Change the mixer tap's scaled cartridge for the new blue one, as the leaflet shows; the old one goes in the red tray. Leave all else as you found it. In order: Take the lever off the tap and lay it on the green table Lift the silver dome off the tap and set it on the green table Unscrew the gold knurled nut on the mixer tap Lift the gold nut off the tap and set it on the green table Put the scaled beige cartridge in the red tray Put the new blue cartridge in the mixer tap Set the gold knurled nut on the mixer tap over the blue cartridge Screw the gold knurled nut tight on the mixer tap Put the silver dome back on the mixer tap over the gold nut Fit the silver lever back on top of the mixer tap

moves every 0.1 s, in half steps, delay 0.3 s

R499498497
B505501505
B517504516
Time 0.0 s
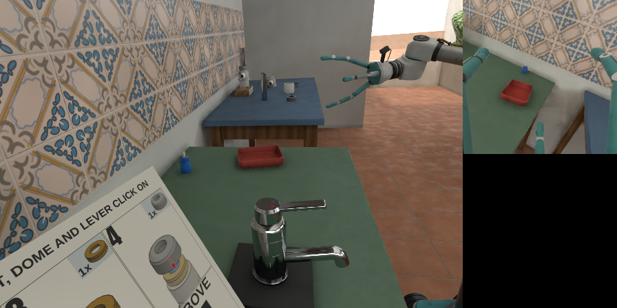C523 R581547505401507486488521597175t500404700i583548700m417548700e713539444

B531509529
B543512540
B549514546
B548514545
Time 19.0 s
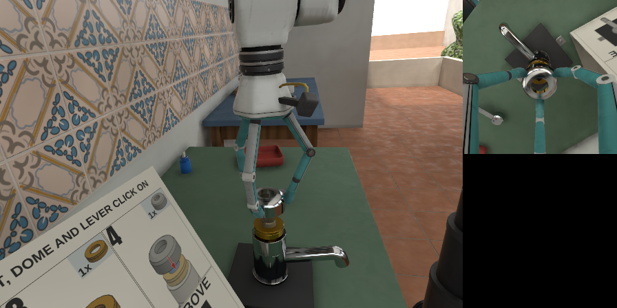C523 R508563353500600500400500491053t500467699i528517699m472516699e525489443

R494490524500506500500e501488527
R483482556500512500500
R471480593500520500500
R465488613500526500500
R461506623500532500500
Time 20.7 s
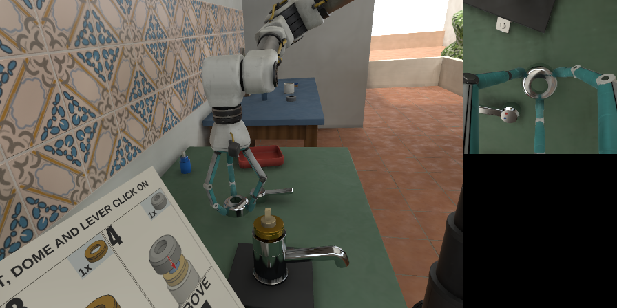C523 R494597395500600500409500541053t500467699i528516699m472516699e539501470

hold
hold
R503498499
hold
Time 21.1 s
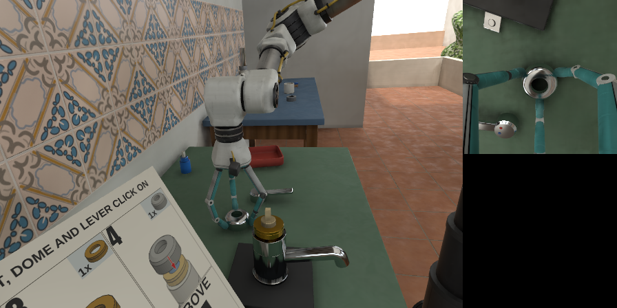C523 R494603395501600500409500542053t500467699i528516699m472516699e539503469

Rt500515497i483488495m518488495
Rt500505499i494496499m506496499
Rt500499500i500501500m499500500
Rt500499500i501501500m499501500
Rt500499500i501501500m499501500
Rt500498500i502501500m498501500
Rt500494500i505502500m495503500
Rt500491500i508504500m491505500
hold
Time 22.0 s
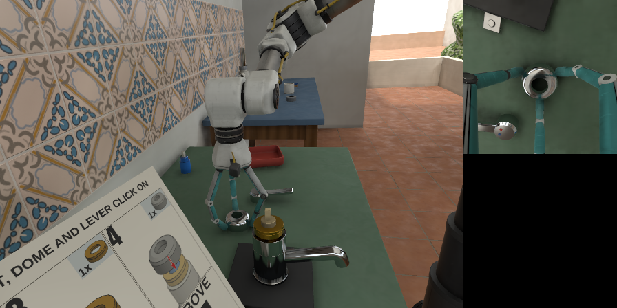C523 R494603395500600500409500542059t500464699i531518699m470518699e539503469

hold
R501492498
R501470498
R501440498
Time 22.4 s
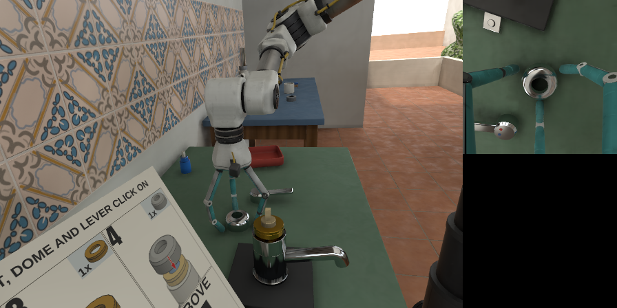C523 R494603395500600500409500542076t500455699i538522699m461522699e539503469

R504408493499502502500
R506386487500506500500e488454518
R511376476500512500500e482450510
R513376461500518500500e477454495
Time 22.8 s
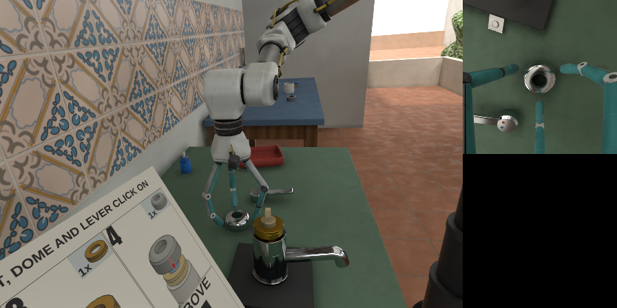C523 R494595395500600500409500542077t500455699i539522699m461522699e539500471

R520386444501522498500e474462481
R525394428501524498500
R532410414501524498500
R534424400501524498500
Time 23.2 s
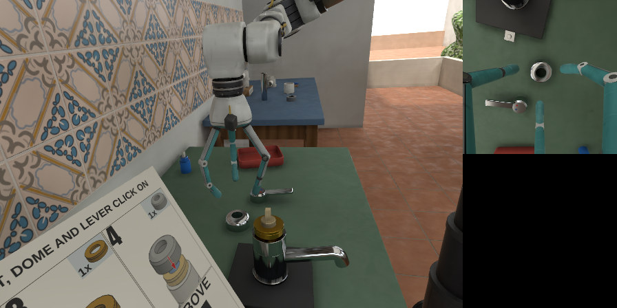C523 R495574389499600500414500551077t500455699i539522699m461522699e535492471

R539446389500524500500
R540466383500526500500
R541494386500526500500e478512409
R536518397500524500500e485518414
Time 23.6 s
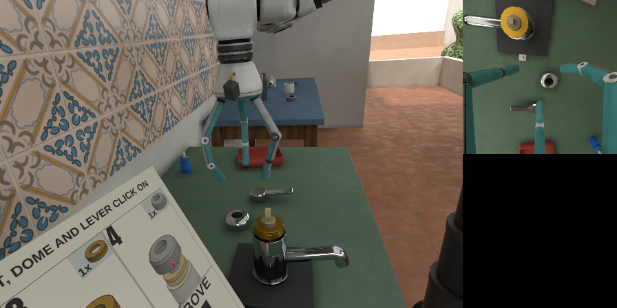C523 R501560373500600500422500563077t500455699i539522699m461522699e529489460

R526540426500524500500
R518556457500524500500
R509564482500524500500
R504564493499522502500
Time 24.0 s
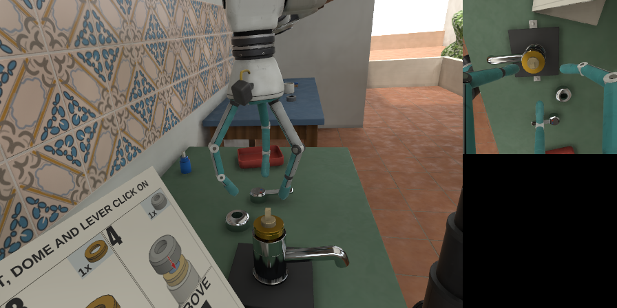C523 R507562355500600500433500574077t500455699i539522699m461522699e526492444

R504556498499518502500
R503542499499512502500
R503524499500508500500
hold
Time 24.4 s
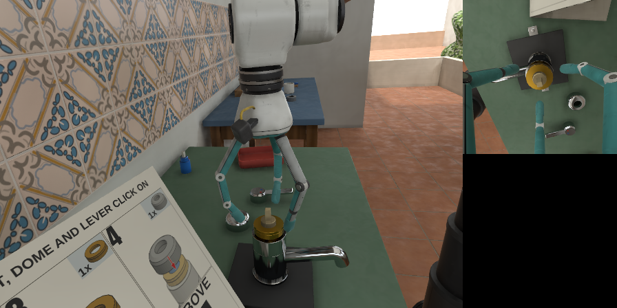C523 R508573353500600500443500582077t500455699i539522699m461522699e529499442

hold
hold
Rt500503500i498499500m502499500
Rt500508500i493496500m507496500
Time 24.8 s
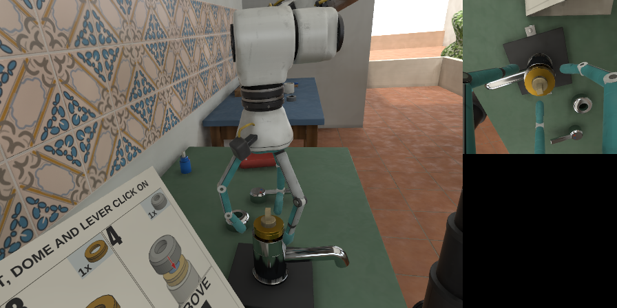C523 R508576353500600500446500584077t500455699i538522699m461522699e529501442

Rt500512500i490494500m510494500
Rt500512500i490494500m510494500
Rt500511500i490495500m510494500
Rt500503500i496498500m504498500
R501498498t500508498i489494497m511494497
Rt500515496i480488494m520489494
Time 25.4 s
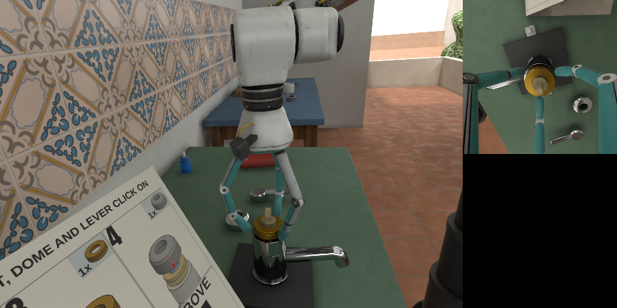C523 R508576353500600500446500584050t500469699i527516699m472516699e529501442

R501498498500498500500t500518494i477486492m523487492
R501498498500488500500t500518495i478487493m523487492
R501496498499474502500
R501496498499454502500e492480505
R501496498500434500500
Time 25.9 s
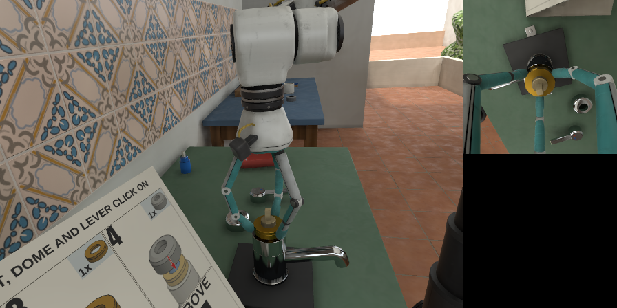C523 R508577353501600500445500583045t500471698i525514699m474515699e529501442

R501494498500408500500
R501494498500386500500
R501494498500372500500e486464503
R501494498500368500500i480485493
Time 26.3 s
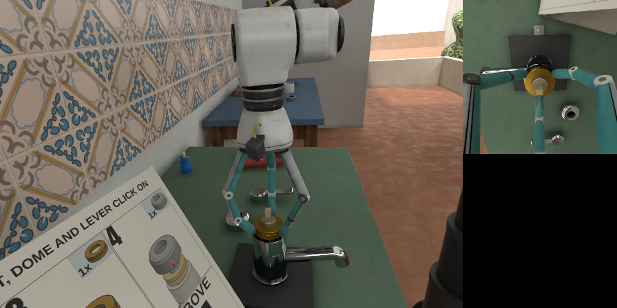C523 R508576353500600500419500558045t500471698i524515699m474514699e528497442

R501494498500368500500
R501494498500368500500e489464502
R501494498500368500500
R501494498500366500500
